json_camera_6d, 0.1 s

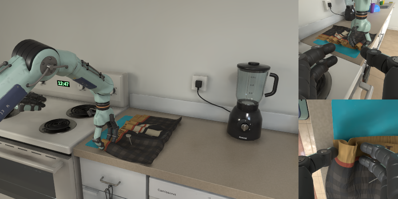R -200 201 1104, 1 93 36, 44 -33 83, 44, tips 0 -32 174, 15 34 176, -15 35 177. L -495 23 1060, 95 21 24, 16 32 -93, 50, tips 0 37 176, 15 -36 178, -15 -35 178. Camera 569, 1 -95 -32
{"right": {"position": [-0.200, 0.201, 1.104], "rotation": [-0.898, -0.154, 0.413, 0.441, -0.331, 0.835], "gripper": 0.044, "thumb": [0.000, -0.032, 0.174], "index": [0.015, 0.034, 0.176], "middle": [-0.015, 0.035, 0.177]}, "left": {"position": [-0.495, 0.023, 1.060], "rotation": [0.275, -0.923, -0.269, 0.163, 0.321, -0.933], "gripper": 0.050, "thumb": [0.000, 0.037, 0.176], "index": [0.015, -0.036, 0.178], "middle": [-0.015, -0.035, 0.178]}}

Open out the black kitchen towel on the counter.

{"right": {"position": [-0.199, 0.203, 1.106], "rotation": [-0.898, -0.154, 0.413, 0.441, -0.330, 0.835], "gripper": 0.032, "thumb": [0.000, -0.026, 0.174], "index": [0.015, 0.029, 0.176], "middle": [-0.015, 0.027, 0.176]}, "left": {"position": [-0.495, 0.023, 1.061], "rotation": [0.275, -0.923, -0.269, 0.162, 0.321, -0.933], "gripper": 0.050, "thumb": [0.000, 0.037, 0.176], "index": [0.015, -0.036, 0.178], "middle": [-0.015, -0.035, 0.178]}}
